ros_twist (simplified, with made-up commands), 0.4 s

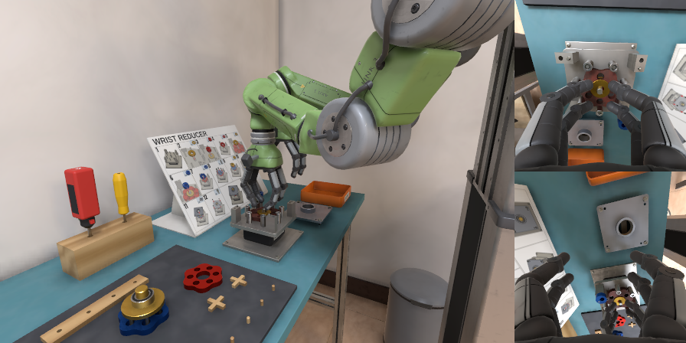R 385 -160 144, 0 0 -100, -98 18 0, 88, tips 19 -52 147, 18 52 147, -18 52 147, -18 -52 147. L 361 5 101, 0 0 -100, 100 -1 0, 21, tips 18 19 147, 18 -18 147, -18 -19 146, -18 18 147. Base. Camera 47 582 350, 48 -84 -25, -87 -50 -2

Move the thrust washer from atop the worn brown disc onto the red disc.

right_twist: {linear: {x: 0.000, y: 0.000, z: 0.000}, angular: {x: 0.00, y: 0.00, z: 0.00}}
right_gripper: {position: 0.088}
right_thumb: {thumb_x: 0.000, thumb_y: 0.000, thumb_z: 0.000}
right_index: {index_x: 0.000, index_y: 0.000, index_z: 0.000}
right_middle: {middle_x: 0.000, middle_y: 0.000, middle_z: 0.000}
right_ring: {ring_x: 0.000, ring_y: 0.000, ring_z: 0.000}
left_twist: {linear: {x: 0.000, y: 0.000, z: -0.034}, angular: {x: 0.01, y: 0.01, z: 0.00}}
left_gripper: {position: 0.011}
left_thumb: {thumb_x: 0.000, thumb_y: -0.013, thumb_z: 0.000}
left_index: {index_x: 0.000, index_y: 0.012, index_z: 0.000}
left_middle: {middle_x: 0.000, middle_y: 0.012, middle_z: 0.000}
left_ring: {ring_x: 0.000, ring_y: -0.017, ring_z: 0.001}
cmd_vel: {linear: {x: 0.000, y: 0.000}, angular: {z: 0.000}}
